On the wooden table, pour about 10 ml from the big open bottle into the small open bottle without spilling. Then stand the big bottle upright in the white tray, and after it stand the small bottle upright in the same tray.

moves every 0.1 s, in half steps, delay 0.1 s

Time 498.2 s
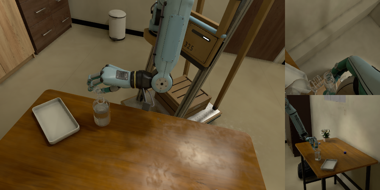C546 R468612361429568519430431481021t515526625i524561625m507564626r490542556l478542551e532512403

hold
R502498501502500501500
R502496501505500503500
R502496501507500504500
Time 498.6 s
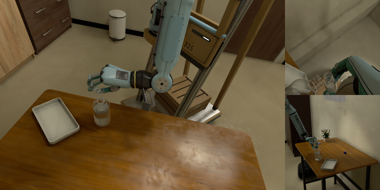C546 R468612361429568519430431481021t515526625i524561625m507564626r490542556l478542551e532512403

R502496501507500504500
R500496500507500504500
R500498500504500505500
R503498499505500503500
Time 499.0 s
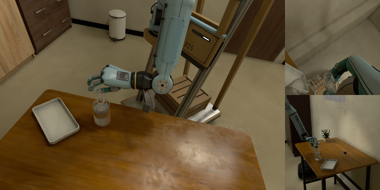C546 R468612361427565521431430478021t515526625i524561625m507564626r490542556l478542551e533513402

R503498499505500503500
R503496499505500503500
R502496501505500503500
R502496501505500503500
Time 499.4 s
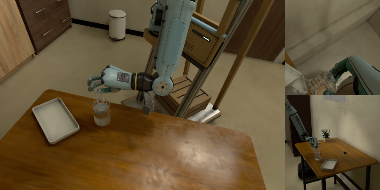C546 R468612360426563523433430476021t515526625i524561625m507564626r490542556l478542551e533514401

R502498501505500503500
R500498500505500503500
R500498500505500503500
R502496501505500503500
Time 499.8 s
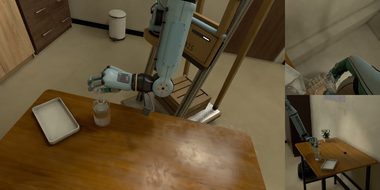C546 R468612360425561525434429474021t515526625i524561625m507564626r490542556l478542551e534515401

hold
R503498502503500502500
R502498501503500502500
R502498501503500502500
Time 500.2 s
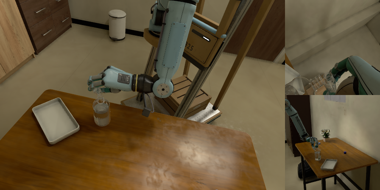C546 R468611360424559527435429473021t515526625i524561625m507564626r490542556l478542551e534515400

R502496501503500502500
hold
R502496501502500501500
R502498501502500501500
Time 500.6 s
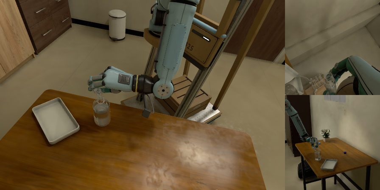C546 R468611360423558528436429471021t515526625i524561625m507564626r490542556l478542551e535516400

hold
R501498503501500503500
hold
hold
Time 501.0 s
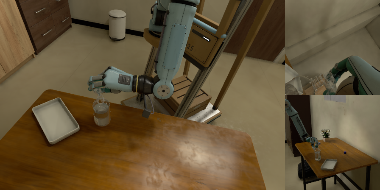C546 R468611360423557528437428471021t515526625i524561625m507564626r490542556l478542551e535516399

hold
hold
hold
hold
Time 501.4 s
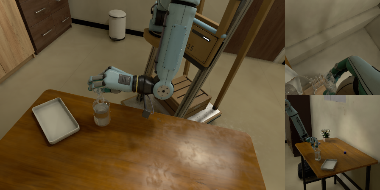C546 R468611360422556528437428471021t515526625i524561625m507564626r490542556l478542551e535516399

hold
hold
hold
hold
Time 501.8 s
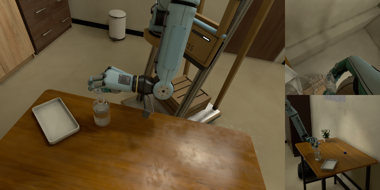C546 R468611360422556528437428471021t515526625i524561625m507564626r490542556l478542551e535516399

hold
hold
hold
hold
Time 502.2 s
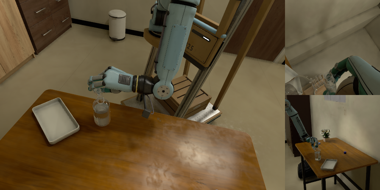C546 R468611360422556528437428471021t515526625i524561625m507564626r490542556l478542551e535516399

hold
hold
hold
hold
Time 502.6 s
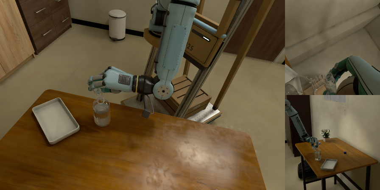C546 R468611360422556528437428471021t515526625i524561625m507564626r490542556l478542551e535516399

hold
hold
hold
hold
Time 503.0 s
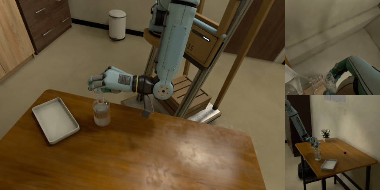C546 R468611360422556528437428471021t515526625i524561625m507564626r490542556l478542551e535516399

hold
hold
hold
hold
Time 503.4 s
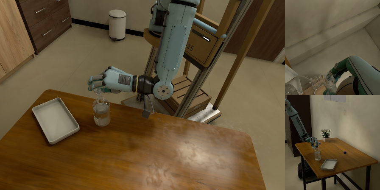C546 R468611360422556528437428471021t515526625i524561625m507564626r490542556l478542551e535516399

hold
R501498503498500499500
R501498503495500497500
R499498502492500494500
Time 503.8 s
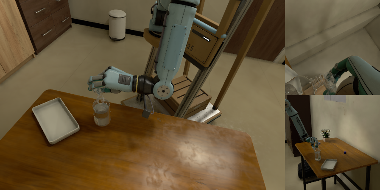C546 R468611360422556528437428471021t515526625i524561625m507564626r490542556l478542551e535516399

R501498503488500492500
R501498503487500491500
R501498503487500491500
R501500503487500491500
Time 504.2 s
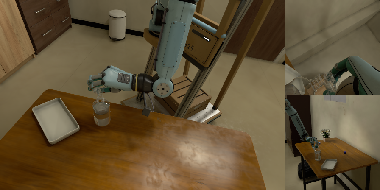C546 R468612360425561525434429475021t515526625i524561625m507564626r490542556l478542551e534514401

R501500503488500492500
R498500503490500493500
R498500503492500494500
R499500502
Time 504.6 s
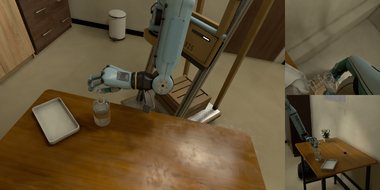C546 R468612360428566521431431479021t515526625i524561625m507564626r490542556l478542551e533513402

hold
R502498501498500499500
hold
hold
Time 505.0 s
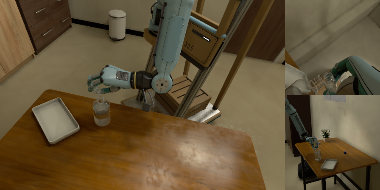C546 R468613360429567519430431481021t515526625i524561625m507564626r490542556l478542551e532512403

hold
hold
hold
hold
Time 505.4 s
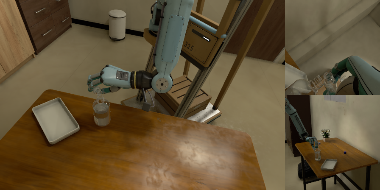C546 R468612360429568519430431481021t515526625i524561625m507564626r490542556l478542551e532512403

hold
hold
hold
hold
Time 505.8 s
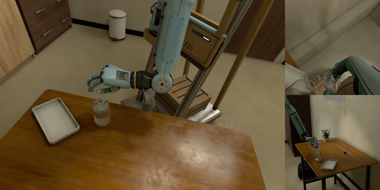C546 R468612360429568519430431481021t515526625i524561625m507564626r490542556l478542551e532512403

hold
hold
hold
hold
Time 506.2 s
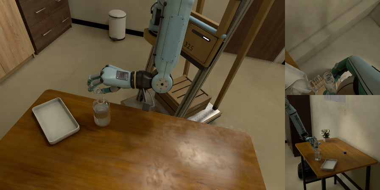C546 R468612360429568519430431481021t515526625i524561625m507564626r490542556l478542551e532512403

hold
R501494503497500501500
R502492504496500499500
R503490502492500497500
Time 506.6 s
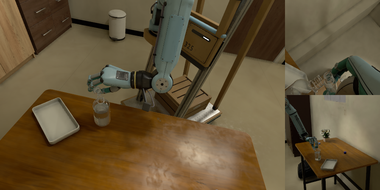C546 R468612360429568519430431482021t515526625i524561625m507564626r490542556l478542551e532512403

R503488502492502494500
R502486504490502493500
R504482505487502494500
R506482506486502493500
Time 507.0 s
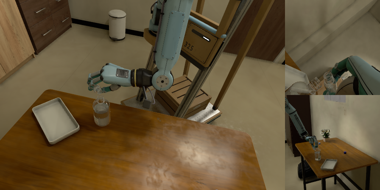C546 R468611360431570516428432485021t515526625i524561625m507564626r490542556l478542551e532510405

R507480504484502492500
R508478506482502490500
R511478505481502489500
R514480505479502488500
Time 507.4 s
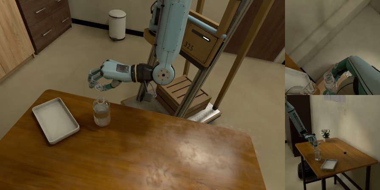C546 R469608361434575510425435492021t515526625i524561625m507564626r490542556l478542551e531506409

R515482503477502487500
R518482502477502487500
R522484500475502488500
R524486500475502488500
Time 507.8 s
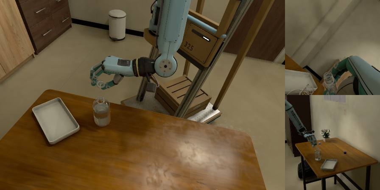C546 R472606361440580501420440501021t515526625i524561625m507564626r490542556l478542551e531501414

R526488498474502485500
R527488496474504485500
R531488494472504484500
R533490491471502485500
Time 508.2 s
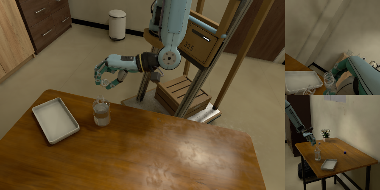C546 R476604360446584490416447510021t515526625i524561625m507564626r490542556l478542551e531498419

R537494491471502485500
R538500490472502484500e513488516
R541504489472504484500
R541508489472504484500
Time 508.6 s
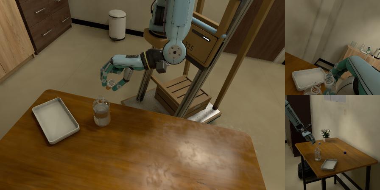C546 R482603358453585477412457520021t515526625i524561625m507564626r490542556l478542551e532495423

R542514488474502485500
R541518486473502487500
R540522484473502487500
R538524483474502485500
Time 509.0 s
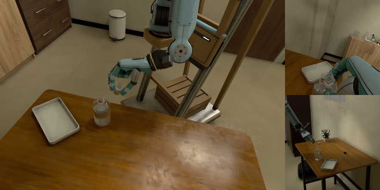C546 R489606355460584464409469527021t515526625i524561625m507564626r490542556l478542551e534495423

R539528478474502485500
R538530475476502486500
R537534474477502487500
R531534475477502487500
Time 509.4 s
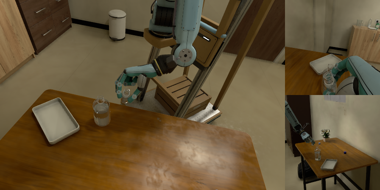C546 R496610351467581452407481532021t515526625i524561625m507564626r490542556l478542551e535496421

R528538476479502488500
R527538477481502489500
R526540476482502490500
R523542477482502490500
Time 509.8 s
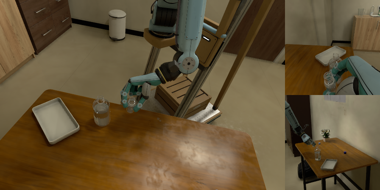C546 R501617346471577443407491535021t515526625i524561625m507564626r490542556l478542551e536500416

R520542477484502492500
R519542479486500493500
R517540482489500495500
R515538486493500496500
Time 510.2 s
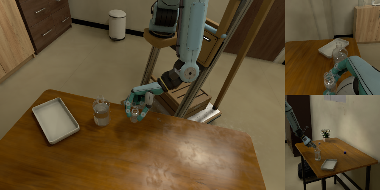C546 R504624341474572436407499537021t515526625i524561625m507564626r490542556l478542551e537505410

R512534486
R509532487498500499500
R507530490
R504530493
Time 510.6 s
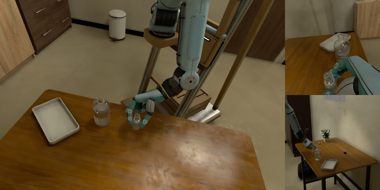C546 R506630339475571434407502537021t515526625i524561625m507564626r490542556l478542551e538510405

R505526496
R504526498
R506522499
R506520499
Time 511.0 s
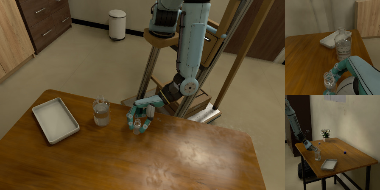C546 R507635337475571434407502537021t515526625i524561625m507564626r490542556l478542551e538514401

R504516501
R504514501
hold
R502504501
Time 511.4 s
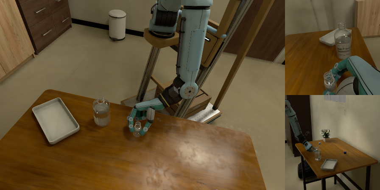C546 R508639337475571434407502537021t515526625i524561625m507564626r490542556l478542551e539517399

hold
hold
hold
hold
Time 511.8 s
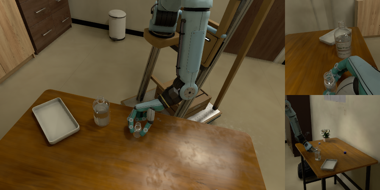C546 R508639337475571434407502537021t515526625i524561625m507564626r490542556l478542551e539517398

R500500500501500503500
hold
R499502502502500504500
R501502503502500504500
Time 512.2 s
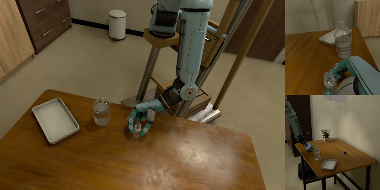C546 R508640337475571434407501537021t515526625i524561625m507564626r490542556l478542551e539518398

hold
R502500501
R500500500
hold
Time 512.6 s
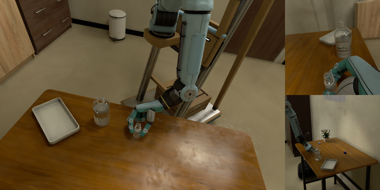C546 R508640337474571435407499537021t515526625i524561625m507564626r490542556l478542551e539519397

R500500500
hold
hold
hold
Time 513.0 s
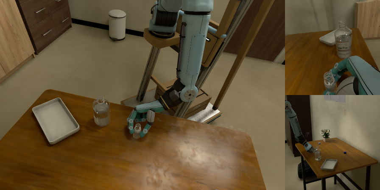C546 R508641337474571435407499537021t515526625i524561625m507564626r490542556l478542551e539519397

R502500501
R499502502
hold
R499502502
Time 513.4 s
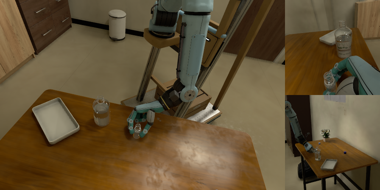C546 R508641337474571435407499537021t515526625i524561625m507564626r490542556l478542551e540519397

hold
hold
R502498501
hold
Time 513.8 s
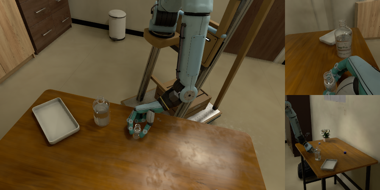C546 R508641337474571435407499537021t516526624i524561625m507564626r490542556l478542551e539519397

hold
hold
hold
hold
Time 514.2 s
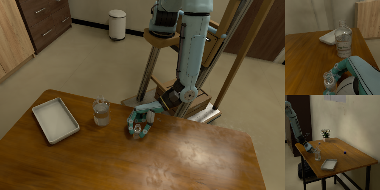C546 R508641337474571435407499537021t516526624i524561625m507564626r490542556l478542551e539519397

R501498503t500512497r500501500
Rt500506499i499501500m499499499r500500501l500499501
Rt499491500i501515501m499513500r500499504l501498505
Rt499481500i502524500m500522499r500498508l500499506
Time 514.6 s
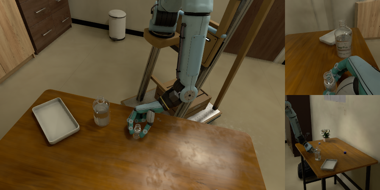C546 R508641337474571435407499537022t516526625i524562626m507564626r490543556l478542551e539519397

Rt500479500i500522500m500521500r500499505l501499507
Rt500487500i499513499
Rm500504500r500500502l501499503
hold
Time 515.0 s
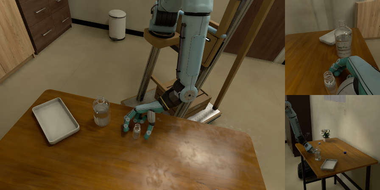C546 R508641337474571435407499537065t515507625i524587626m506587626r490541563l479540558e539519397

Rr500500502
hold
Rr500499501
hold
